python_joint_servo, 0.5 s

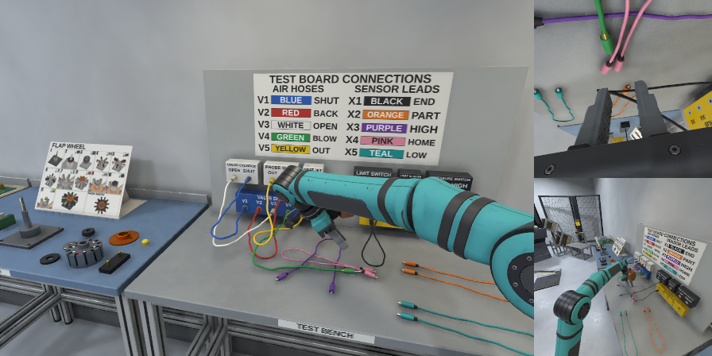R joints -41 20 81 -33 101 124, 682 377 97, 8 -63 -77, 99 12 1, 26. Base. Camera -131 469 563, 94 14 -33, 14 -99 -1
arm.servo_j([-0.711, 0.345, 1.417, -0.578, 1.765, 2.166])
arm.gripper.move(0.026)
base.move(0.000, 0.000, 0.000)

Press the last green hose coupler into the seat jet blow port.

arm.servo_j([-0.695, 0.352, 1.505, -0.540, 1.729, 2.275])
arm.gripper.move(0.023)
